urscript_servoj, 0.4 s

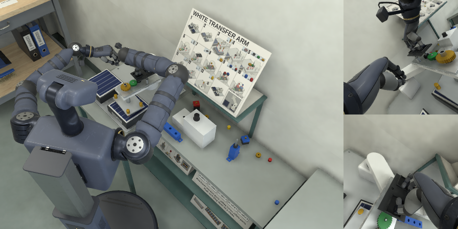R joints 109 18 -109 89 72 -86 113, 614 -81 982, 4 7 -100, 77 -64 -1, 20, tips 17 22 107, 17 69 108, 6 45 63, -10 42 56, -22 42 51. L joints 67 37 -59 77 114 -49 -50, 652 83 987, 20 -48 -86, -32 79 -52, 0, tips 15 -41 124, 23 -50 125, 7 -50 125, -10 -41 61, -22 -40 55. Torso joints 639. Base. Camera -496 -497 2101, 61 15 -78, 22 -98 -2
servoj([1.9015, 0.3145, -1.9078, 1.5564, 1.2635, -1.5006, 1.9709]) # right
rq_move(202) # right
set_thumb([0.017, 0.022, 0.107]) # right
set_index([0.017, 0.069, 0.108]) # right
set_middle([0.006, 0.045, 0.063]) # right
set_ring([-0.010, 0.042, 0.056]) # right
set_little([-0.022, 0.042, 0.051]) # right
servoj([1.1775, 0.6509, -1.0231, 1.3388, 1.9967, -0.8491, -0.8669]) # left
rq_move(255) # left
set_thumb([0.015, -0.041, 0.124]) # left
set_index([0.023, -0.050, 0.125]) # left
set_middle([0.007, -0.050, 0.125]) # left
set_ring([-0.010, -0.041, 0.061]) # left
set_little([-0.022, -0.040, 0.055]) # left
set_torso([0.639])
set_base([0.000, 0.000, 0.0000])

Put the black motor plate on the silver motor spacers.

servoj([1.8873, 0.3144, -1.9195, 1.5581, 1.2542, -1.4890, 1.9806]) # right
rq_move(243) # right
set_thumb([0.017, 0.039, 0.100]) # right
set_index([0.020, 0.053, 0.100]) # right
set_ring([-0.010, 0.043, 0.056]) # right
set_little([-0.022, 0.042, 0.050]) # right
servoj([1.1773, 0.6501, -1.0234, 1.3377, 1.9965, -0.8490, -0.8676]) # left
set_thumb([0.015, -0.045, 0.123]) # left
set_index([0.023, -0.048, 0.124]) # left
set_middle([0.006, -0.048, 0.124]) # left
set_ring([-0.010, -0.040, 0.061]) # left
set_little([-0.021, -0.040, 0.055]) # left
set_base([0.000, 0.000, 0.0002])
